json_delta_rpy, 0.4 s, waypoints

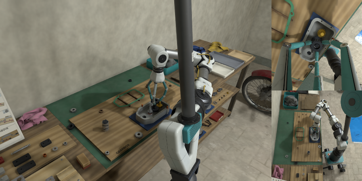R 355 -264 117, -1 0 -100, -99 16 1, 43, tips 0 -28 198, 24 14 199, -24 14 199. Base. Camera -138 632 872, 48 -67 -56, -80 -60 3

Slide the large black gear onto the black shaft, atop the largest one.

{"arm": {"position": {"x": -0.9, "y": -1.0, "z": -16.1}, "grip": 0.16, "thumb": {"thumb_x": 0.0, "thumb_y": 18.2, "thumb_z": -4.5}, "index": {"index_x": -24.7, "index_y": -15.5, "index_z": -9.6}, "middle": {"middle_x": 24.1, "middle_y": -13.7, "middle_z": -8.1}}, "base": {"forward": 0.0, "left": -0.1, "turn_left": 0.0}}
